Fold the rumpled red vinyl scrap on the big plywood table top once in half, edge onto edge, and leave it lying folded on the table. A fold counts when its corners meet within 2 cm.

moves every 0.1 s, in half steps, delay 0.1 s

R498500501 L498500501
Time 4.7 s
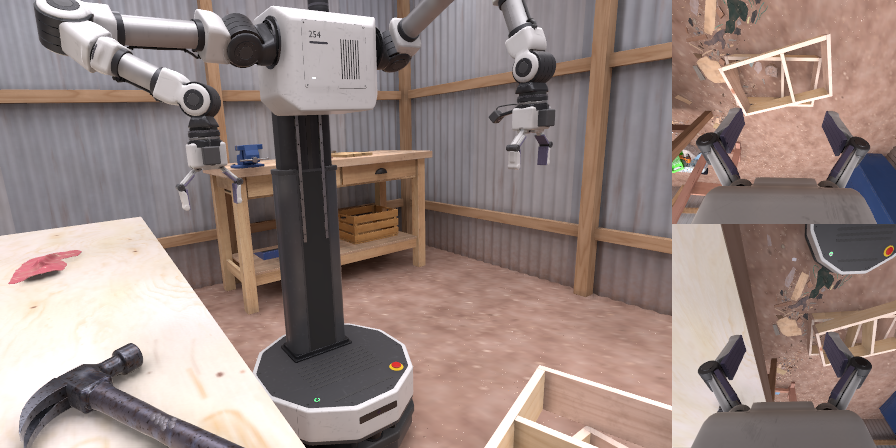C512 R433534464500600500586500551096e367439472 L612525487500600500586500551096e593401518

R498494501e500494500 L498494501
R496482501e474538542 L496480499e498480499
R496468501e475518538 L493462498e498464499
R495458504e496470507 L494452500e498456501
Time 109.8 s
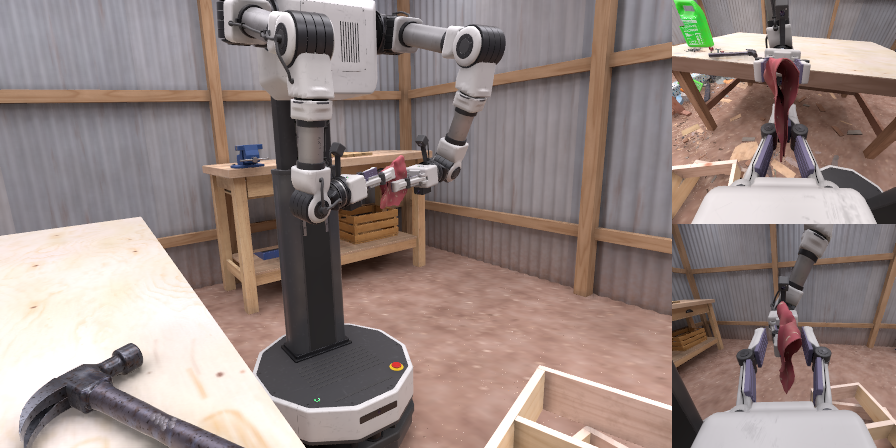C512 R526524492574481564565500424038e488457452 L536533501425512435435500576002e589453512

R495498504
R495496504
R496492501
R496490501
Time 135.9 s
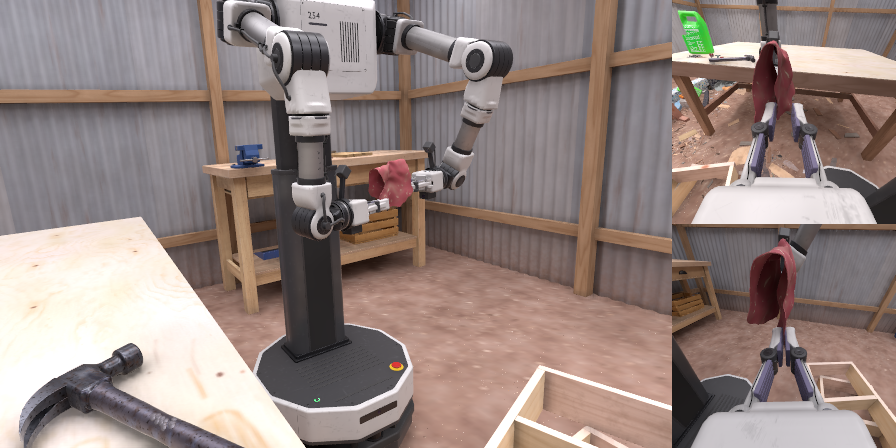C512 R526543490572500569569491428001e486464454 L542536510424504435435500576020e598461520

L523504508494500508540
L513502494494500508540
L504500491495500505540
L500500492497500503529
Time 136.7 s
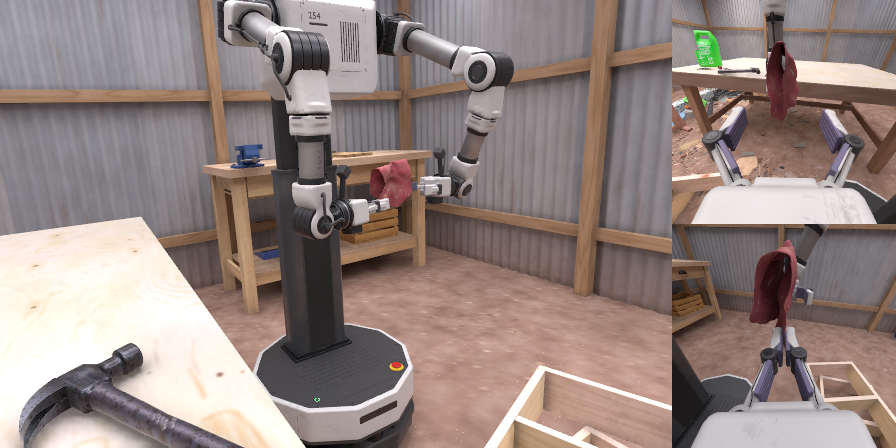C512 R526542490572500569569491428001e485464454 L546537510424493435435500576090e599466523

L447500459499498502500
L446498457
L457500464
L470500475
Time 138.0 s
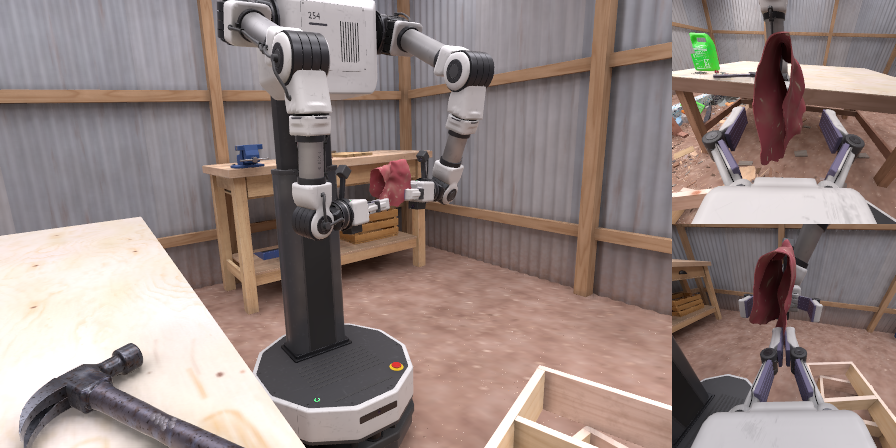C512 R526542490572500569569491428001e486464454 L533537498425491435434500575090e585467515

L503510497501502498460
L503508497501502498460
L501502498500500500460
L499500498500500500460
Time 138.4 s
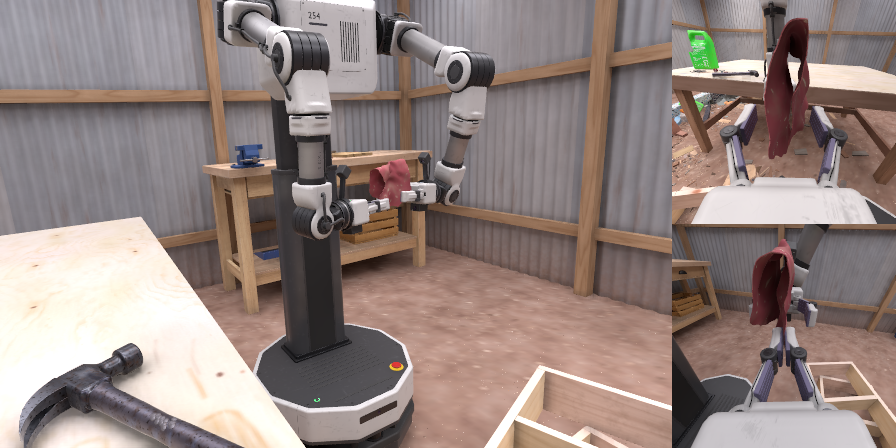C512 R526542490572500569569491428001e486464454 L534538497424492435435500576056e585467515

L498500501500500500460
hold
hold
hold
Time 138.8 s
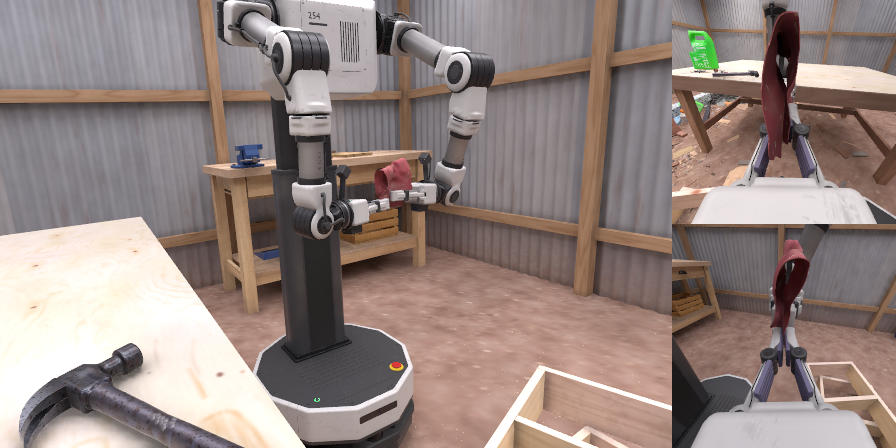C512 R526542490572500569569491428001e486464454 L534538497424491435435500576006e585467516

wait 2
L498498501499500498500
L501496504504500493500
L506496507511500487500
L508494508514500484500
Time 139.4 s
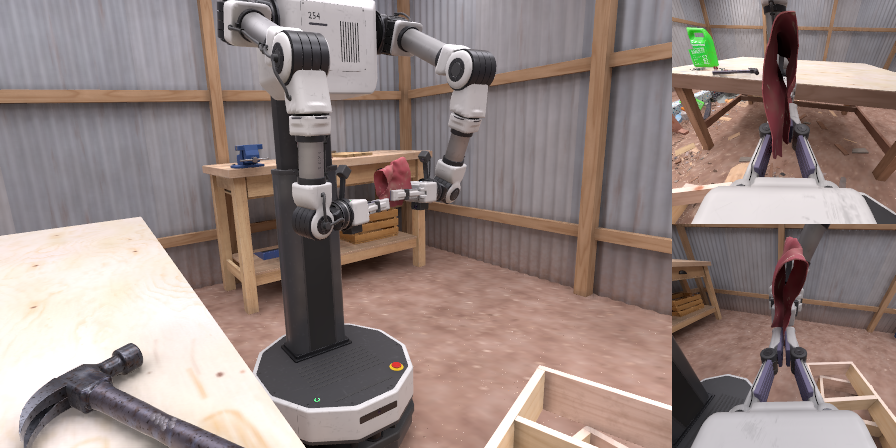C512 R526542490572500569569491428001e486464454 L534538498424496435435500576005e586466515

L509492510517500481500
L509490510517500479500
L509488510517500479500
L509486510519502478500
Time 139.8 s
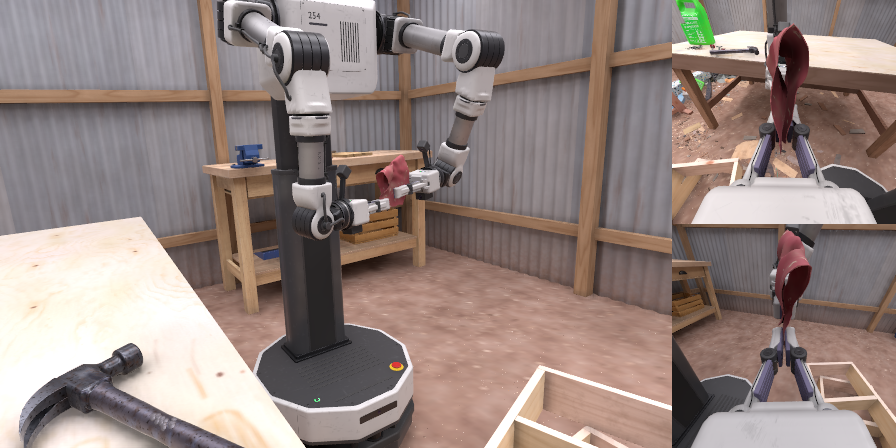C512 R526542490572500569569491428001e486465454 L537536500425515435434501576005e589456512

L507486510519502480500
L507488510517500481500
L507488509514500482500
L504490505513502486500
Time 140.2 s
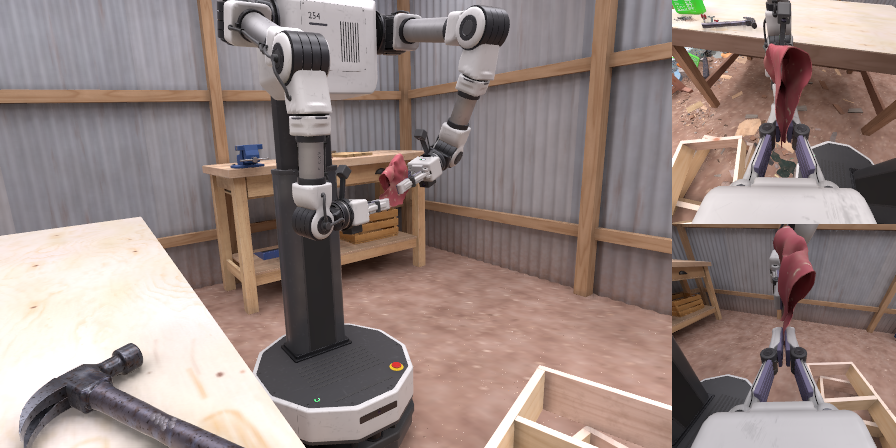C512 R526542490572500569569491428001e486465454 L539534502429534438435500576005e590444510

L501492504509502489500
L501496502506500492500
hold
L498498501500500500500
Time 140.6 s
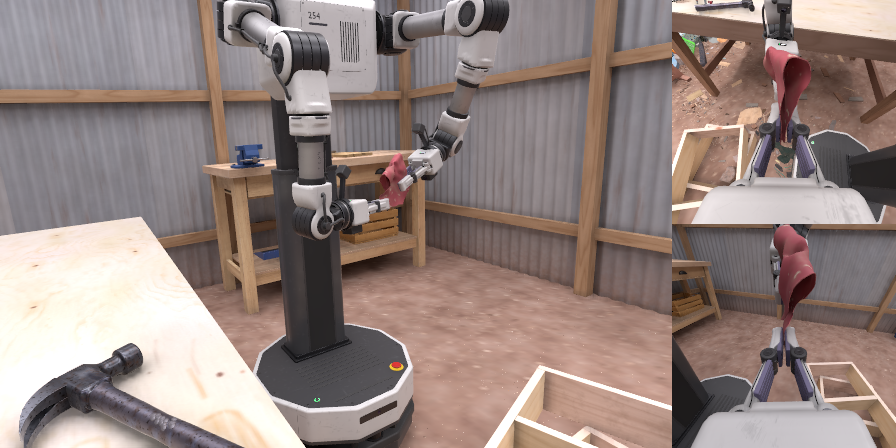C512 R526542490572500569569491428001e486465454 L540532502432543441435500576005e589437508

hold
L496500501500500500540
L496500501500500500540
L498500501500500500540
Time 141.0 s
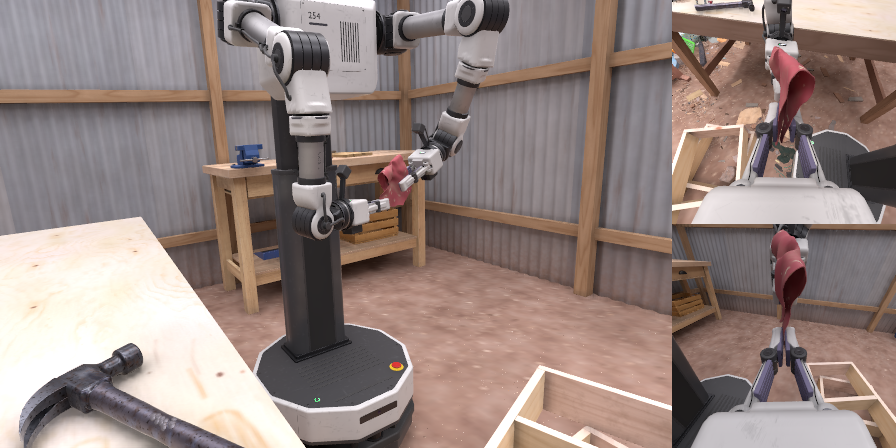C512 R526542490572500569569491428001e486464454 L540532502431543441435500576021e589436508

L498500501500500500537
hold
hold
L498498501
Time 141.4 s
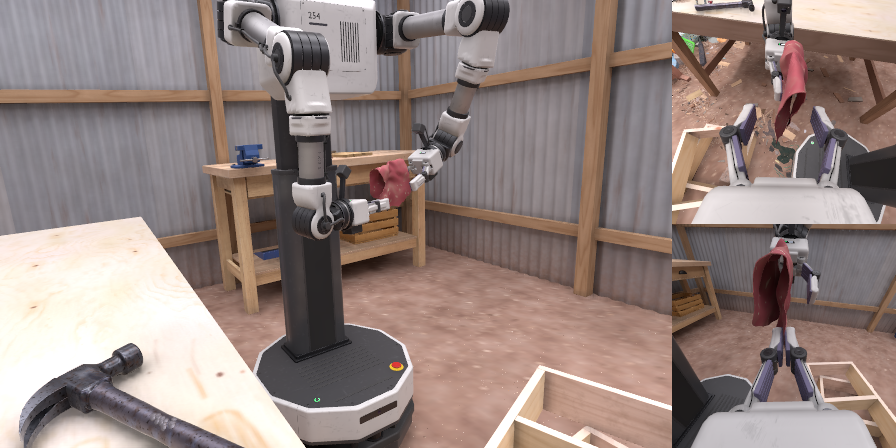C512 R526542490572500569569491428001e486464454 L540532502431543441435500576070e589437508

L504494505
L512490513
L526482526
R498498499498500501500 L539474537
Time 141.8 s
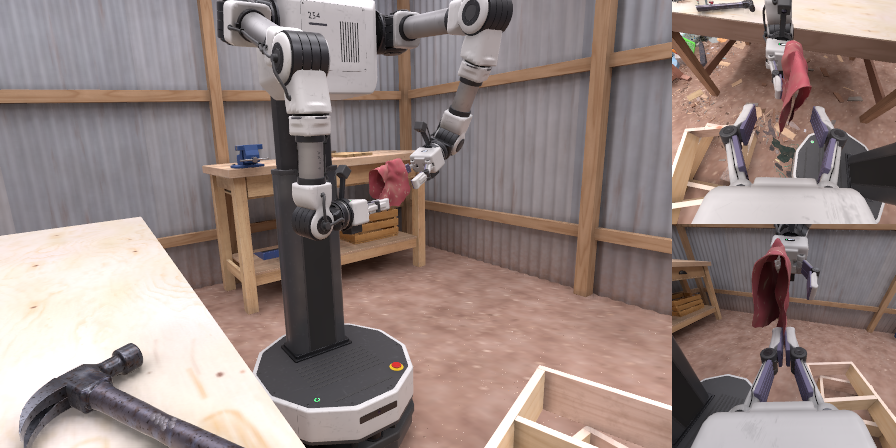C512 R526542490572500569569491428001e486464454 L542531504431543441435500576070e592436509

R496492493492504500500 L555466547
R494486487487508499500 L563462555
R490480480481510499500 L566464557
R488476472475512499500 L567468554
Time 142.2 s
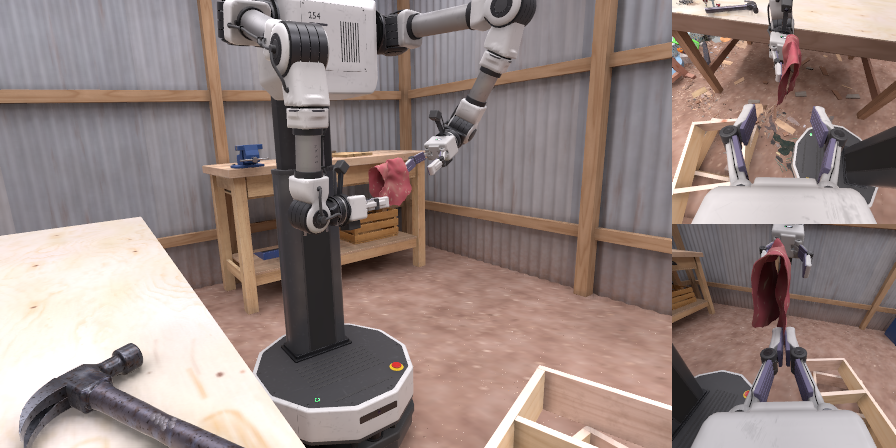C512 R526540487575505566565486426001e485461452 L555524515432543441434500576070e611430522

R486474471472514497500 L571474555
R485474469472514497500 L573478554
R485476469473514499500 L575484552
R483476469473514501500 L572488549
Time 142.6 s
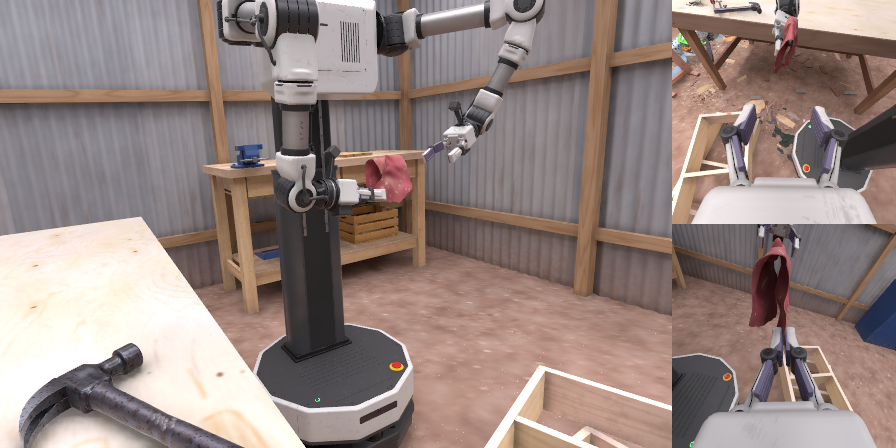C512 R523535481582516555557469424001e482450446 L571518527432542440434500576070e633423551

R483478469473514501500 L561492541
R483480469473512501500 L546494531
R481482468475512501500 L525498516
R481484468475512501500 L507500504
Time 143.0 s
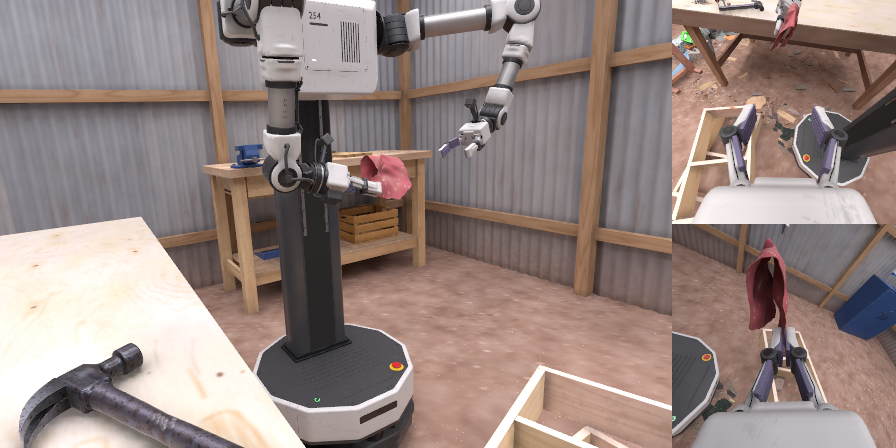C512 R520530474587527542550455426001e477439442 L584517535432542441435500576070e641419577

R481488468475512501500
R479488470477512500500
R479490470477512500500
R479494470475510501500
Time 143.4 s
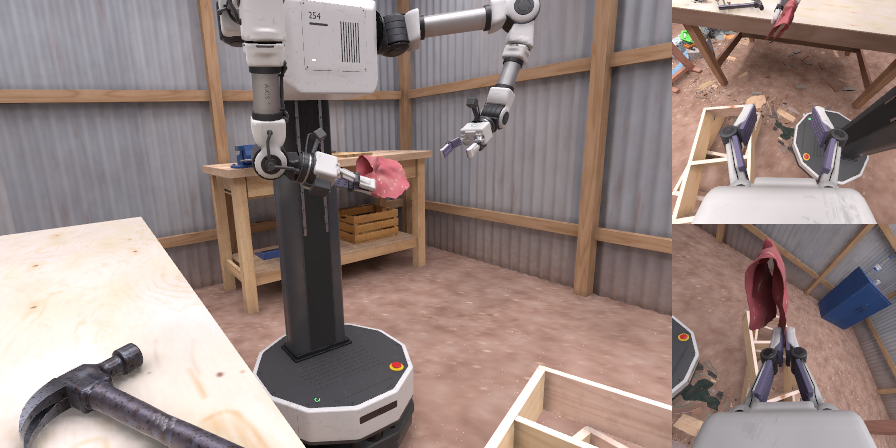C512 R516528467590534528543442431001e471433439 L584517535431543441435500576070e642419579

R477496469475510499500
R476496467475510499500
R476496465473510501500
R476496465471508502500
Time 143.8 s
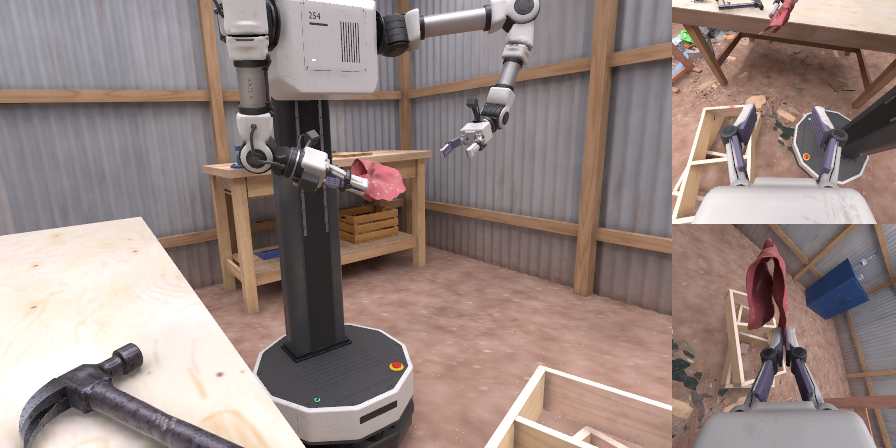C512 R512527460591538514538429441001e464430437 L584517535431543441435500576070e642419579

R476496465471506502500
R476496465472506504500
R475496463470508504500
R473496464470508504500
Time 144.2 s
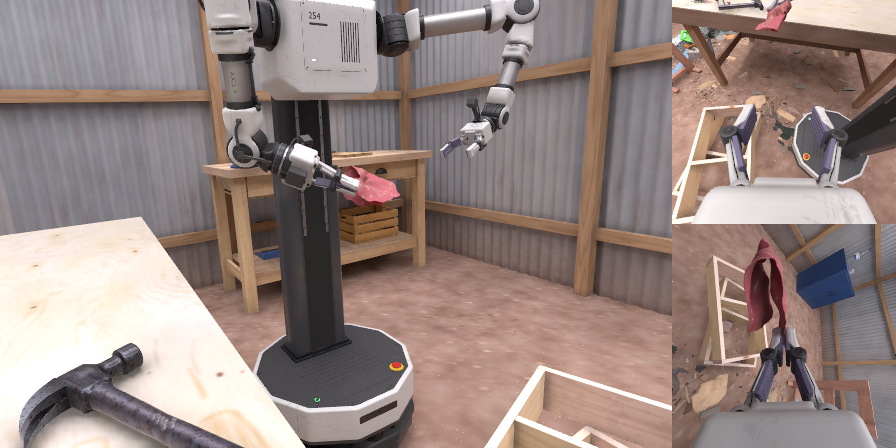C512 R507526452591542501538419455001e457427436 L584517535431543441435500576070e642419579

R471496464471506506500
R471496464473506507500
R471498464473508507500
R469498463473508507500
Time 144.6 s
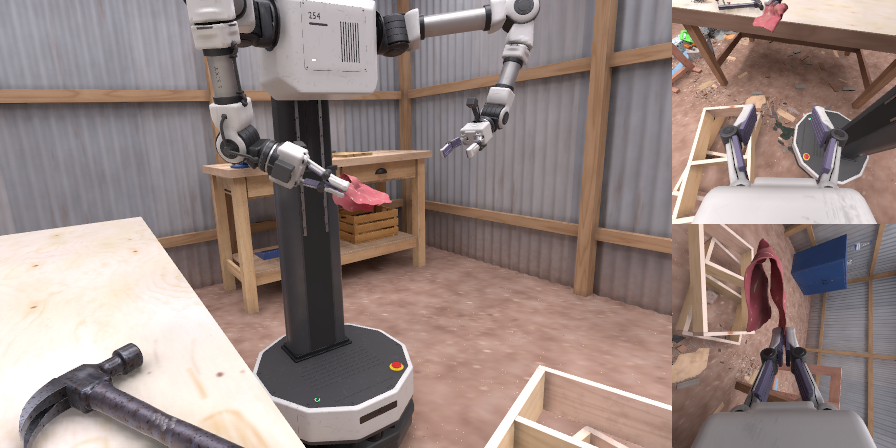C512 R501525444589545487540413471001e450425435 L584517535431543441435500576070e642419579

R469496465477508508500
R468498465480510510500
R466498466480512510500
R466498466482512509500
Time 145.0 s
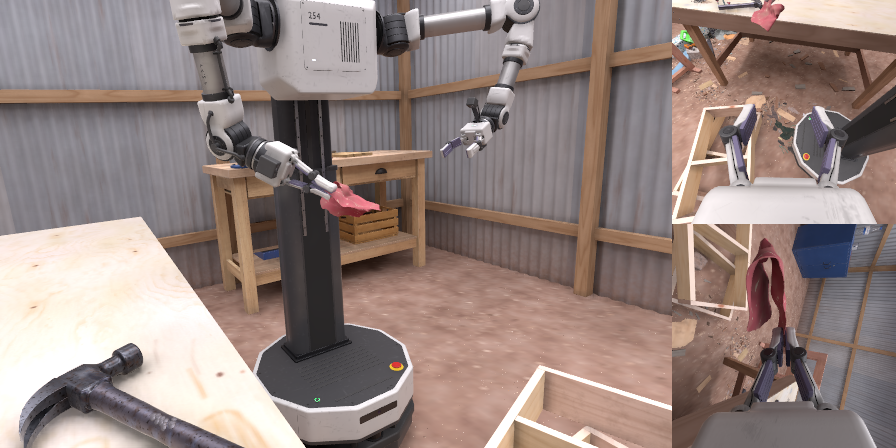C512 R495525436584547473544412484001e443423435 L584517535431543441435500576070e642419579

R464498466484514509500
R462498469486516508500
R461498471490518509500
R459500472494518508500
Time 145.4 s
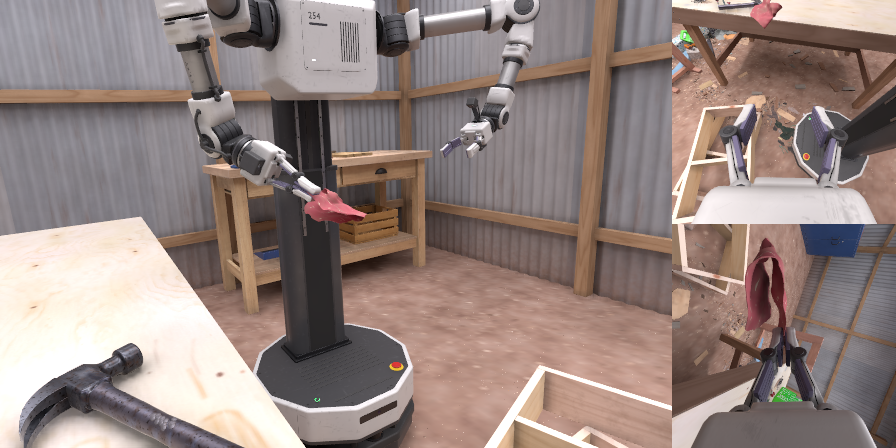C512 R487524429577548459548413489001e437422435 L584517535431543441435500576070e642419579

R457500472495522505500
R456500475497524503500
R454500475499526502500
R451498474501528502500
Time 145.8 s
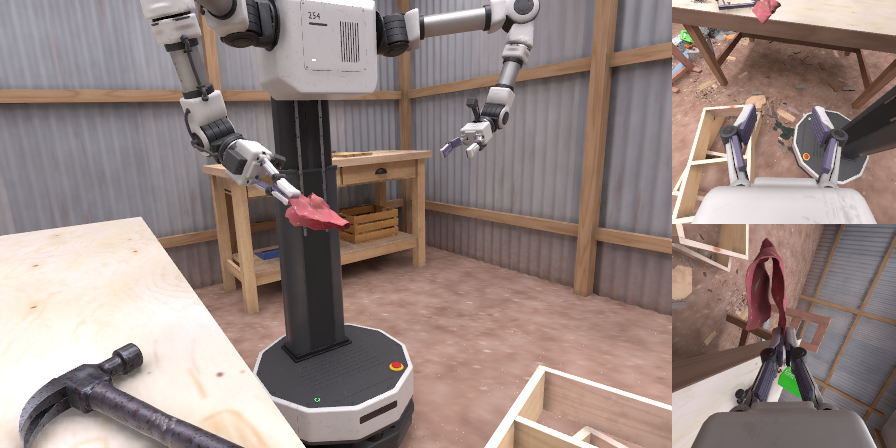C512 R478524423568550446549415483001e431422435 L584517535431543441435500576070e642419579

R449498475502530501500
R447500473502532501500
R444500472501532502500
R443500472501534502500
